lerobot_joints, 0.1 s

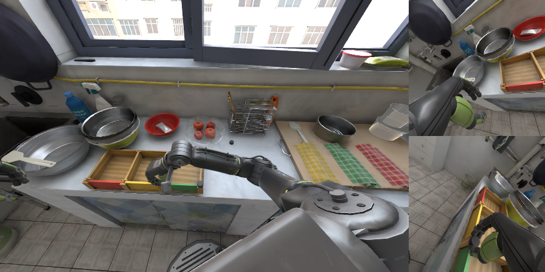R joints 39 23 -55 113 42 -75 9, 409 21 83, 1 1 -100, 55 84 2, 20, tips 15 27 125, 23 61 126, 6 62 126, -10 42 57, -22 41 52. L joints 104 82 -98 116 71 -65 40, 464 373 243, 0 0 -100, -100 -3 0, 34, tips 15 -22 125, 24 -71 126, 6 -71 126, -10 -40 66, -21 -39 60. Torso joints 422. Base. Head -25 45. Camera 96 -32 614, 64 -30 -71, -42 -91 0
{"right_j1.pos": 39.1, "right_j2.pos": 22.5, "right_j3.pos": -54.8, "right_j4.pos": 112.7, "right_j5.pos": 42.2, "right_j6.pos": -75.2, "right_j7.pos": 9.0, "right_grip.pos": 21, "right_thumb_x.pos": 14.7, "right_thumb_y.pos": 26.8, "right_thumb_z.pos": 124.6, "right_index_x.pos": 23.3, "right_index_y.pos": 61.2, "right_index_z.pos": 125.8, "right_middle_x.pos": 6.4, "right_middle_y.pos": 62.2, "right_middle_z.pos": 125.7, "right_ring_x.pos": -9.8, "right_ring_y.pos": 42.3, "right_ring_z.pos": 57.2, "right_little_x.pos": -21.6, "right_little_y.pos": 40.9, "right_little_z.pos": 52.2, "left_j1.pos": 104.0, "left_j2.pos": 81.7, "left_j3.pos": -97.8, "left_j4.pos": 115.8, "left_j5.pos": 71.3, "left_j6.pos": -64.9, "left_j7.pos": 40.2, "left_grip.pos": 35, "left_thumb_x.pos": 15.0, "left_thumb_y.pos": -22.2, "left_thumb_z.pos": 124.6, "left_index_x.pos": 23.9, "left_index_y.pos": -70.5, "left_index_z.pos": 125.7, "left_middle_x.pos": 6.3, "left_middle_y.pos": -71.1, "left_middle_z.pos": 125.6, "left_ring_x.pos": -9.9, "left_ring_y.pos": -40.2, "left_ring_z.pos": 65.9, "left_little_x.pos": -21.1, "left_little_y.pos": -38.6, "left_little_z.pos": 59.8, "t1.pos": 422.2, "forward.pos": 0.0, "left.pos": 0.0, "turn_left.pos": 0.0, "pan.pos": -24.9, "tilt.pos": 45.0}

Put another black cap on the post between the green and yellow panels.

{"right_j1.pos": 39.2, "right_j2.pos": 22.7, "right_j3.pos": -54.6, "right_j4.pos": 113.0, "right_j5.pos": 42.5, "right_j6.pos": -75.4, "right_j7.pos": 9.0, "right_grip.pos": 5, "right_thumb_x.pos": 14.7, "right_thumb_y.pos": 32.0, "right_thumb_z.pos": 123.6, "right_index_x.pos": 22.9, "right_index_y.pos": 59.1, "right_index_z.pos": 125.3, "right_middle_x.pos": 6.4, "right_middle_y.pos": 58.6, "right_middle_z.pos": 124.4, "right_ring_x.pos": -9.9, "right_ring_y.pos": 41.9, "right_ring_z.pos": 59.4, "right_little_x.pos": -21.6, "right_little_y.pos": 39.9, "right_little_z.pos": 54.2, "left_j1.pos": 104.0, "left_j2.pos": 81.8, "left_j3.pos": -97.8, "left_j4.pos": 115.9, "left_j5.pos": 71.3, "left_j6.pos": -64.9, "left_j7.pos": 40.2, "left_grip.pos": 35, "left_thumb_x.pos": 15.1, "left_thumb_y.pos": -22.1, "left_thumb_z.pos": 124.6, "left_index_x.pos": 23.9, "left_index_y.pos": -70.5, "left_index_z.pos": 125.7, "left_middle_x.pos": 6.3, "left_middle_y.pos": -71.1, "left_middle_z.pos": 125.6, "left_ring_x.pos": -9.9, "left_ring_y.pos": -40.1, "left_ring_z.pos": 65.9, "left_little_x.pos": -20.8, "left_little_y.pos": -38.6, "left_little_z.pos": 59.8, "t1.pos": 422.2, "forward.pos": -0.1, "left.pos": -0.1, "turn_left.pos": 0.0, "pan.pos": -24.9, "tilt.pos": 45.0}
